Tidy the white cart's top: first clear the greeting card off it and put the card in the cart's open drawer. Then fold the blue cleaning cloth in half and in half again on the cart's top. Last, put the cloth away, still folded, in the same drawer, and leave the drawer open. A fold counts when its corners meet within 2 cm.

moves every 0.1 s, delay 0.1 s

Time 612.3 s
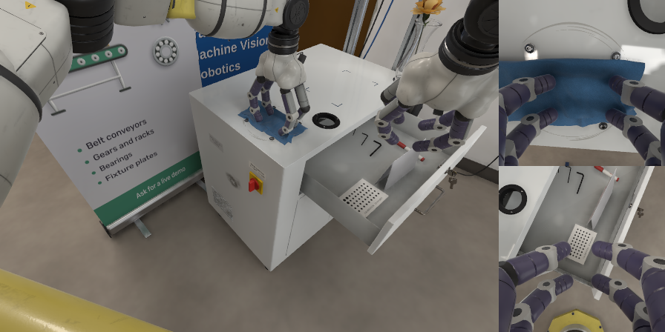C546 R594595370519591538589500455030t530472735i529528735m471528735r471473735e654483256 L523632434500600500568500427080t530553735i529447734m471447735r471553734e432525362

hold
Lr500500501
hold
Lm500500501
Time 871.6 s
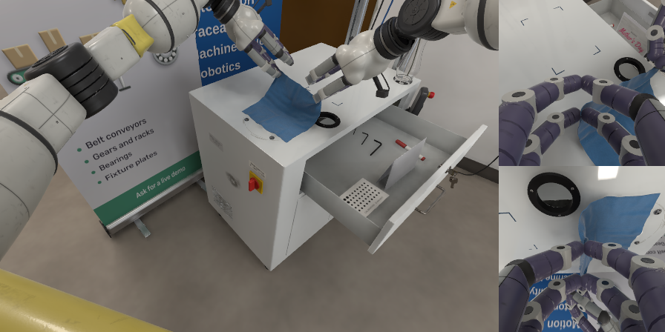C546 R556604437460575553420499440000t530492735i529515736m471508736r471489735e630501289 L529603475571570504508499400000t529508735i529489736m471487736r471511736e413564370

R485511489 L484510491501500502500
R481509486 L479510488
R481509485 L481510486500501501500
R482510486 L481511486
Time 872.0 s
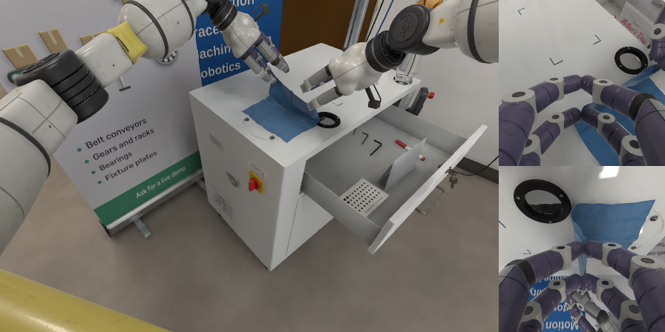C546 R551609434460574554419500441000t530492735i529515736m471508736r471489735e628500289 L525608473569572506508500400000t529508735i529489736m471487736r471511736e405567370

R481510487 L481510487499502501500
R481510487 L480510487499502501500
R482510486 L482509487499502501500
R486507489 L486507490
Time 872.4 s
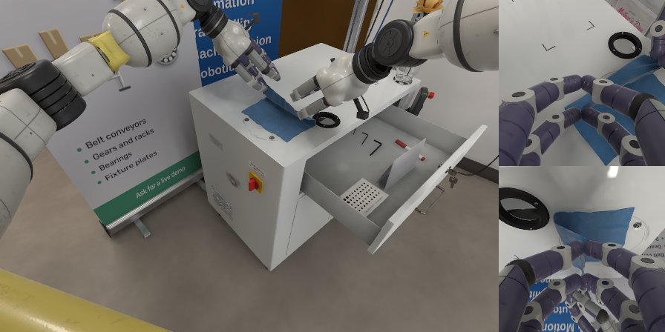C546 R543613428460574555419500441000t530492735i529515736m471508736r471489735e623495289 L516613467567574505507501400000t529508735i529489736m471487736r471511736e392571368

R492504494 L491505494
R496503497 L496503497
L499501499499501501500
R500500500499499500500
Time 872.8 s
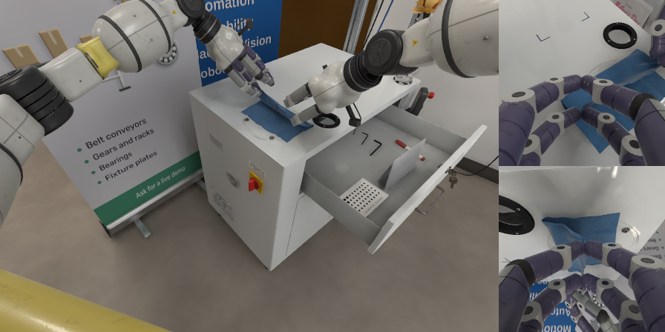C546 R539616425461574555419500441000t530492735i529515736m471508736r471489735e619493289 L512615464567574505506501400000t529508735i529489736m471487736r471511736e386573367

hold
L500501500
hold
hold
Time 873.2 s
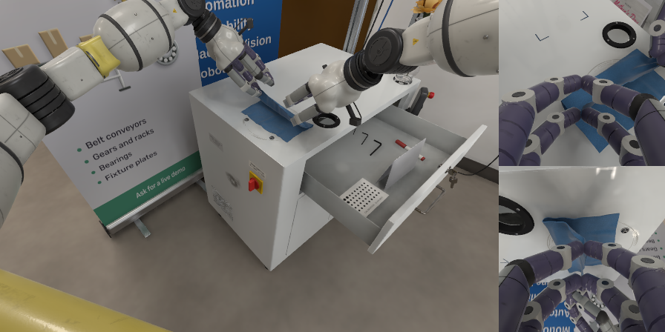C546 R539616425460574554420500441000t530492735i529514736m471508736r471489735e620494289 L512615464567574504506500400000t529508735i529489736m471487736r471511736e387573367

hold
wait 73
R498500498 L498500499
R496500497 L496500497500501500500
R494501495 L492501494
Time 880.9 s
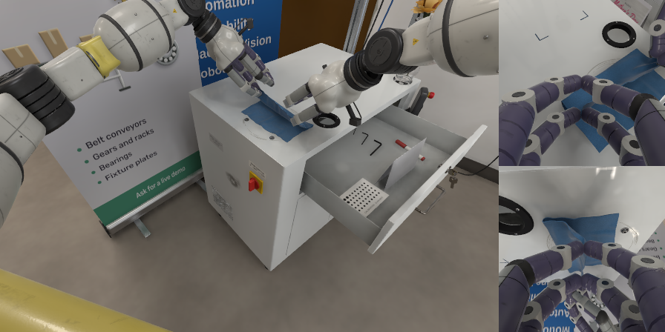C546 R538616425460574554420500440000t530492735i529514736m471508736r471489735e619494289 L512615464567575504506500400000t529508735i529489736m471487736r471511736e386573367

R492501494500501500500 L490502492500501500500
R491501492 L488502491500502499500
R490501492 L489501490
R491503493 L490502491499502500500
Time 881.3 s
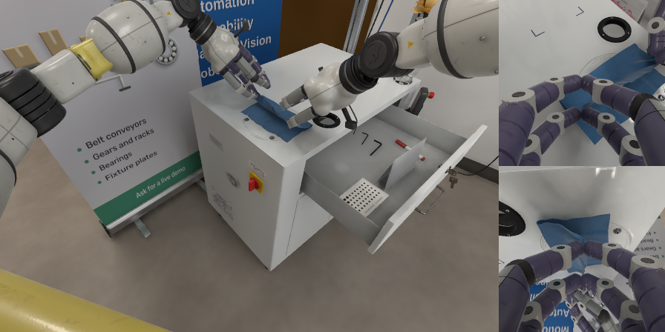C546 R535616422460574554419500441000t530492735i529514736m471508736r471489735e616491289 L508616460567574503504501400000t529508735i529489736m471487736r471511736e381574366

R492506494 L492505492
R495509495 L493509494499502500500
R496510496 L495511496
R497512497 L497512497
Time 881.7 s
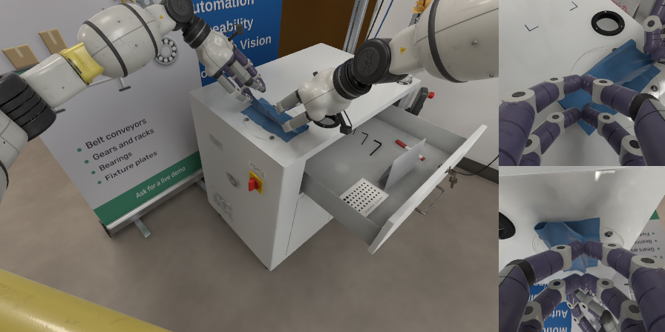C546 R532618420461574554419500441000t530492735i529514736m471508736r471489735e613490289 L504618457567574502502500400000t529508735i529489736m471487736r471511736e376576365

R498512498 L498511497500501500500
R498509498 L498509498
R498505498 L499505499
L499503499
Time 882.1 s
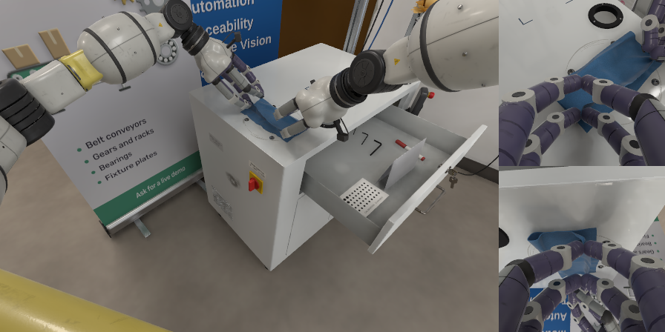C546 R531623418460574554419500441000t530492735i529514736m471508736r471489735e612491290 L503622456567574501501500400000t529508735i529489736m471487736r471511736e374579364

hold
hold
hold
hold
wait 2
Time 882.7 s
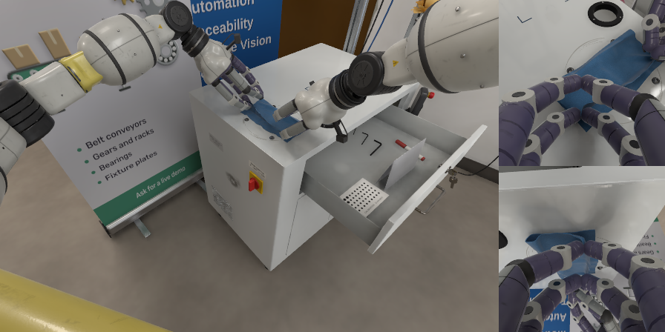C546 R531623418461574554419500441000t530492735i529515736m471508736r471489735e611491290 L503623456567574501501500400000t529508735i529489736m471487736r471511736e374579364

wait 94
R500501500t500514493i500476489m500478489r500521490 Lt500486493i500522489m500523489r500476488
Rt500504496i500487493m500490493r500510494 L499501500t500496496i500510494m500512494r500488493
R500501500t500489499i500503497m500508498r500494498 L499502499t500511499i500493498m500494498r500507497
R499501499t500482501i500512499m500518500r500485500 L498502498t500512499i500483500m500485499r500517499
R498502499t500482501i500514500m500517501r500485501 L498501498t500516501i500482501m500482500r500518500
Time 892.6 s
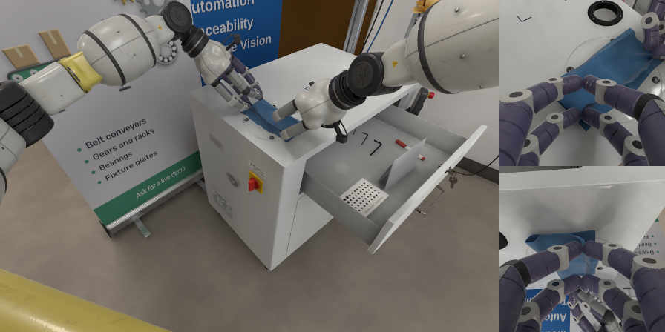C546 R531624418461574554419500441003t529486733i529514733m471512733r471487733e611491291 L502624455567574501501500400002t529515734i529487733m471486734r471514734e374579364

R497501498t500491501m500511501 L497501498t500511501i500488501m500488501r500513501
R496501497t500498500i500504500 L496501498r500504500
R495501495 L494501496
R493501494i500499500 L492500495500501500500t500501500
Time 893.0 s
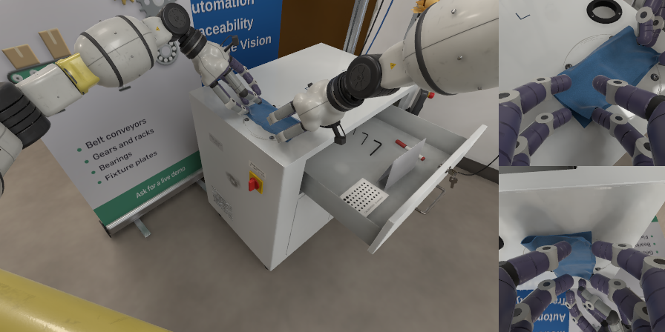C546 R529624417460574554419500441029t529473735i529527734m471526735r471473735e610491291 L501624454567574501501500400031t529528735i529471735m471471735r471529735e372580363

R492499494 L490499495
R493498493 L490497496m500501500
R494497493 L491496496
R497495495 L495495497
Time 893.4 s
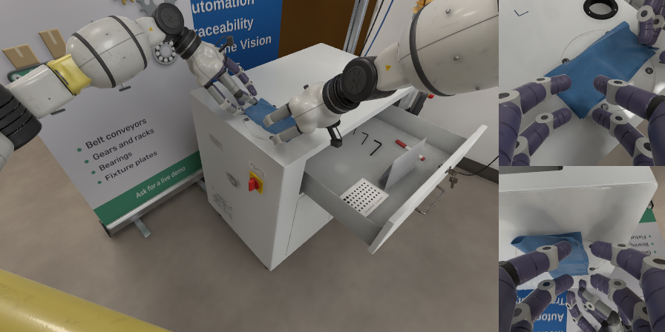C546 R526624414461574554419500441028t529473735i529527734m471527735r471473735e607488290 L497624452567574501500501400032t529529735i529471735m471471735r471529735e367580361

R501492496 L497493499
R503487495 L498488499
R504481493500499500500 L497482498e497487501
R506477490500498498500 L497479497499499501500e498487501
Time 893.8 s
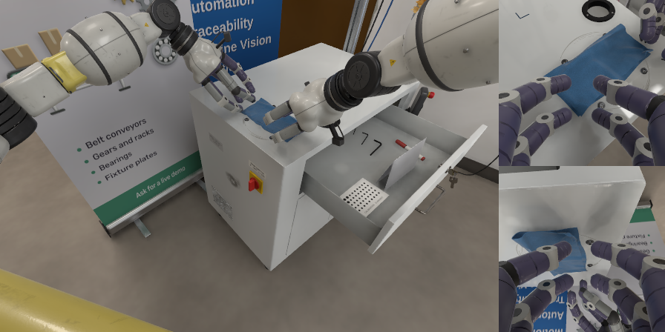C546 R526619412461574554419500441028t529473735i529527734m471527735r471473735e606485287 L495619451567574501500500400032t529529735i529471735m471472735r471529735e366579361

R509478488501496496500 L498480496e498490500
R511480489502494493500 L500485495499498502500
R513486487501492491500 L501490493499497503500
R515489487502489489500 L502493492499496504500
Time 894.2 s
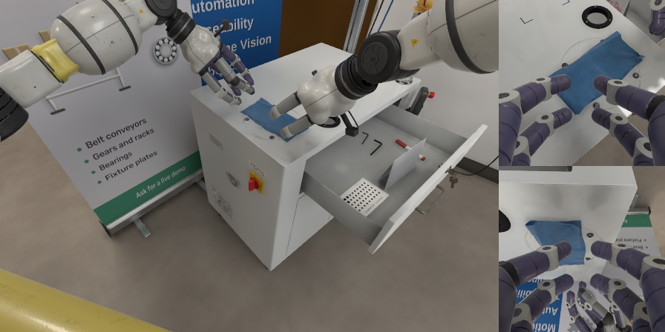C546 R530610407463576554423508436028t529473735i529527734m471527735r471473735e609477280 L494612450565576502503499400032t529529735i529471735m471472735r471529735e364573361

R516493486503488487500 L503494492499496504500
R516494486503488487500 L503496492498496504500
R516494486503488487500 L502497492498495504500
R517494486502488487500 L503496492499495504500
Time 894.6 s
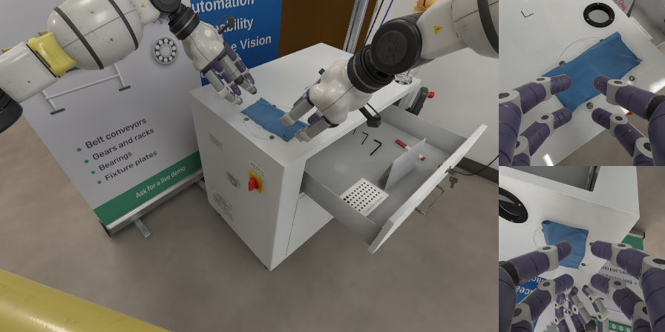C546 R538607401468580551439524425028t529473735i529527734m471527735r471473735e611472274 L495610446560580505511498401032t529529735i529471735m471472735r471529735e363570361

R516494486502489487500 L503495491499496504500
R516493487503489486500 L503496491498496504500
R516494486503488486500 L502497492498496504500
R516494486503488486500 L503496491498496504500
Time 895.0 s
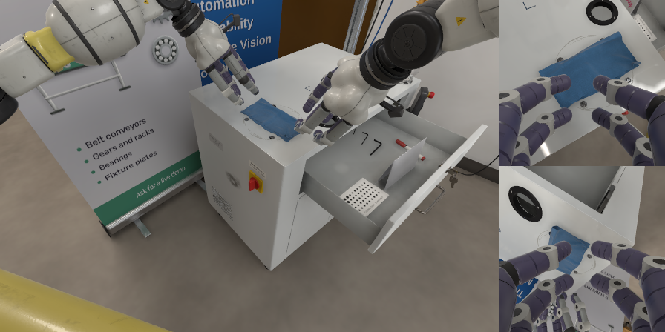C546 R545604394475583550459538417028t529473735i529527734m471527735r471473735e611467268 L496608443555583508518497402032t529529735i529471735m471472735r471529735e363566361

R517494486502488486500e503491487 L504496491499496505500
R516494487501488487500e513497491 L503497492499496505500
R516496489499489488500e521504495 L503498492498495504500
R515497492498488488500e528511501 L503500492498495504500
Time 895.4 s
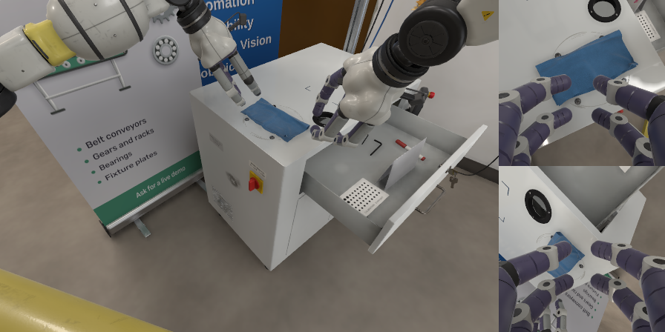C546 R552602388483585549484547413028t529473735i529527734m471527735r471473735e613463262 L497607439549587510525497403032t529529735i529471735m471472735r471529735e364563362

R515498493497487487500e532517505 L503501491498496504500
R516498494496488487500e531520508 L505500492499496504500
R515499495495488488500e528521509 L504501492499496505500
R514499496495488488500e523520510 L503501492498496504500
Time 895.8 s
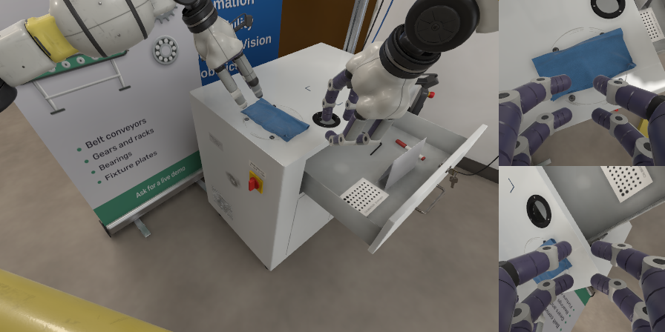C546 R559601384491590543509544411028t529473735i529526734m471527735r471473735e625468263 L498607436543589512533497405032t529529735i529471735m471472735r471529735e366560362

R515499495495487488500e520520510 L503501492498496504500
R515500495495488488500e517518509 L502501492499496504500
R515499495496488488500e513516509 L503501492499495504500
R514499495496488488500e505509507 L503501492498495504500
